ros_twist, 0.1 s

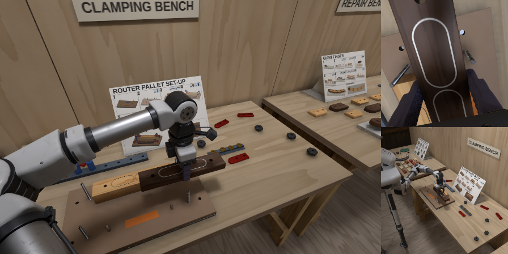R 632 -129 139, 1 -1 -100, -100 -2 -1, 56. Base. Head -18 36. Camera 253 -28 582, 77 -26 -58, -32 -95 0

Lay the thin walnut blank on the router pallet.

twist: {linear: {x: -0.005, y: 0.246, z: -0.006}, angular: {x: -0.02, y: 0.08, z: 0.05}}
gripper: {position: 0.046}
cmd_vel: {linear: {x: 0.000, y: 0.000}, angular: {z: 0.00}}
head: {pan: 0.00, tilt: 0.00}
